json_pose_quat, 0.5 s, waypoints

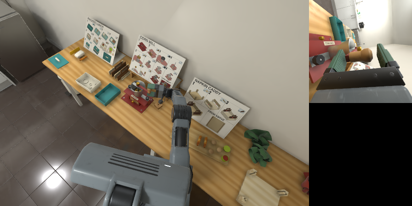R 606 274 210, -10 100 0, 0 0 100, 80. Base. Camera -52 133 1121, 52 7 -85, 22 -97 5
{"arm": {"position": [0.606, 0.274, 0.210], "rotation": [0.033, 0.034, -0.705, -0.707], "gripper": 0.080}, "base": [0.000, 0.000, 0.000]}

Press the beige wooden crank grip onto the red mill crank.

{"arm": {"position": [0.605, 0.278, 0.210], "rotation": [0.035, 0.032, -0.706, -0.707], "gripper": 0.040}}
